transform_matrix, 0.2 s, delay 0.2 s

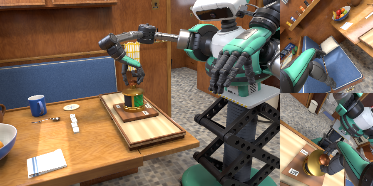R 493 -153 179, 0 0 -100, -100 0 0, 39, tips 15 17 124, 24 72 126, 7 72 125, -10 40 66, -21 39 59. L 409 400 301, 0 0 -100, -100 0 0, 96, tips 15 12 123, 21 -106 124, 4 -106 125, -13 -107 122, -28 -104 102. Base. Camera 807 832 471, -31 -89 -32, -94 35 -5
right matrix: -0.005 -1.000 -0.001 0.493 -1.000 0.005 0.003 -0.153 -0.003 0.001 -1.000 0.179; gripper: 0.039; thumb: 0.015 0.017 0.124; index: 0.024 0.072 0.126; middle: 0.007 0.072 0.125; ring: -0.010 0.040 0.066; little: -0.021 0.039 0.059
left matrix: 0.000 -1.000 0.000 0.409 -1.000 0.000 0.000 0.400 0.000 0.000 -1.000 0.301; gripper: 0.096; thumb: 0.015 0.012 0.123; index: 0.021 -0.106 0.124; middle: 0.004 -0.106 0.125; ring: -0.013 -0.107 0.122; little: -0.028 -0.104 0.102
base: 0.000 0.000 0.000

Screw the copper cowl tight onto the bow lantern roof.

right matrix: -0.276 -0.961 -0.001 0.493 -0.961 0.276 0.002 -0.152 -0.002 0.002 -1.000 0.179; gripper: 0.022; thumb: 0.016 0.027 0.124; index: 0.023 0.064 0.125; middle: 0.007 0.069 0.125; ring: -0.010 0.040 0.061; little: -0.020 0.040 0.056
left matrix: 0.001 -1.000 0.000 0.410 -1.000 -0.001 0.000 0.400 0.000 0.000 -1.000 0.300
